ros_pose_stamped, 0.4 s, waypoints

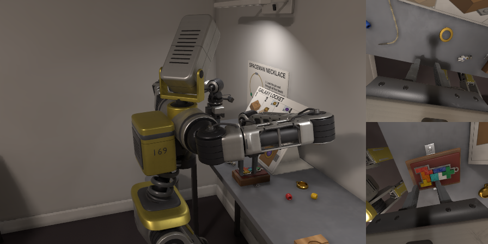R 283 -22 53, 0 0 -100, 100 -9 0, 43. L 302 300 110, 0 0 -100, -9 -100 0, 35. Base. Camera -283 -956 636, 30 89 -33, 94 -33 -4
right_pose: {position: {x: 0.2834, y: -0.0224, z: 0.0525}, orientation: {x: 0.737, y: 0.676, z: -0.001, w: 0.001}}
right_gripper: {position: 0.0425}
left_pose: {position: {x: 0.3020, y: 0.3003, z: 0.1101}, orientation: {x: -0.999, y: 0.045, z: 0.001, w: 0.000}}
left_gripper: {position: 0.0354}
base: {forward: 0.0000, left: 0.0000, turn_left: 0.000}

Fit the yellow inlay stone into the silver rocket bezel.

right_pose: {position: {x: 0.2871, y: -0.0331, z: 0.0732}, orientation: {x: 0.737, y: 0.676, z: 0.000, w: 0.000}}
base: {forward: -0.0001, left: 0.0000, turn_left: 0.000}
